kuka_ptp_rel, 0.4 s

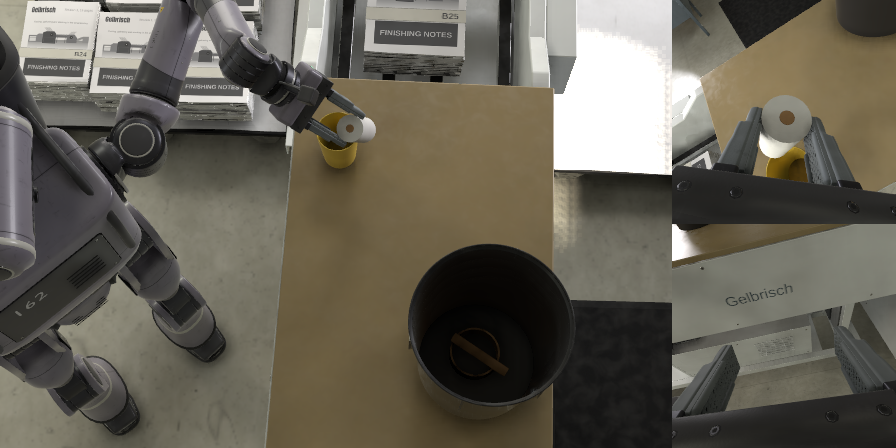R joints -11 42 62 142 -74 92 -12, 296 -323 1161, 65 59 -47, 67 -74 0, 94. L joints 76 125 -34 130 -88 82 13, 275 520 1271, 63 40 -66, 16 -90 -40, 43. Torso joints 435. Camera 838 98 2827, -27 18 -94, 65 75 -4

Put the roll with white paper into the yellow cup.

R: PTP_REL {A1 -0.01, A2 -0.03, A3 0.03, A4 -0.03, A5 0.02, A6 0.02, A7 -0.05}
L: PTP_REL {A1 10.44, A2 5.04, A3 -6.13, A4 -4.34, A5 12.41, A6 -2.44, A7 -2.04}
L: GRIP(33.3)
